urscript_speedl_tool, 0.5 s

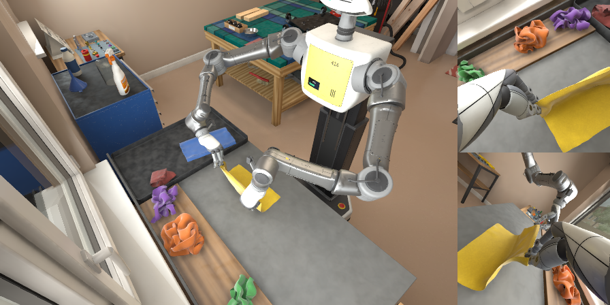R -107 918 824, 13 93 -34, 58 -35 -73, 0, tips 18 46 134, 27 52 135, 7 51 135, -11 51 131. L 38 917 622, 25 86 44, 71 -47 52, 0, tips 17 -41 136, 25 -54 135, 6 -51 136, -11 -51 132. Base. Camera 1061, -5 72 70, 100 7 0

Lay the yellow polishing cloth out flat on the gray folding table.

speedl(in_tool([-0.048, -0.025, 0.072, 0.01, -0.06, 0.00]), a=5) # right
rq_move(255) # right
set_thumb([0.000, 0.000, 0.000]) # right
set_index([0.000, 0.000, 0.000]) # right
set_middle([0.000, 0.000, 0.000]) # right
set_ring([0.000, 0.000, 0.000]) # right
speedl(in_tool([-0.008, -0.084, 0.036, 0.01, -0.05, 0.00]), a=5) # left
rq_move(255) # left
set_thumb([0.000, 0.000, 0.000]) # left
set_index([0.000, 0.000, 0.000]) # left
set_middle([0.000, 0.000, 0.000]) # left
set_ring([0.000, 0.000, 0.000]) # left
set_base([0.000, 0.000, 0.000])
